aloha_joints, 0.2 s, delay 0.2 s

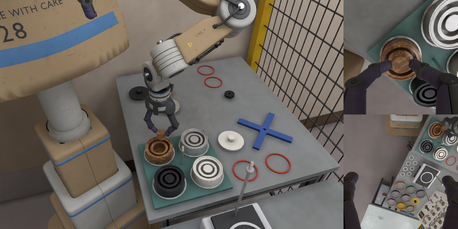R joints 150 -5 -100 82 -85 61 85, 282 -35 586, 0 0 -100, 0 100 0, 126, tips 0 -74 146, 0 74 147. L joints 61 33 -111 126 -73 -41 32, 179 229 109, 0 0 -100, 86 51 0, 24, tips 0 20 146, 0 -20 146. Torso joints 681. Base. Camera 660 -111 740, -57 45 -69, 63 78 -1
[1.071, 0.575, -1.946, 2.192, -1.268, -0.719, 0.554, 0.19, 0.000, 0.020, 0.146, 0.000, -0.020, 0.146, 2.616, -0.096, -1.743, 1.433, -1.476, 1.065, 1.484, 1.00, 0.000, -0.074, 0.146, 0.000, 0.074, 0.147, 0.681, 0.000, 0.000, 0.000]

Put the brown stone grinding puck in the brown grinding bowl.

[1.058, 0.495, -1.956, 2.064, -1.208, -0.693, 0.531, 0.07, 0.000, 0.009, 0.142, 0.000, -0.005, 0.141, 2.615, -0.096, -1.742, 1.433, -1.476, 1.064, 1.486, 1.00, 0.000, -0.074, 0.146, 0.000, 0.074, 0.147, 0.682, 0.000, 0.000, 0.000]
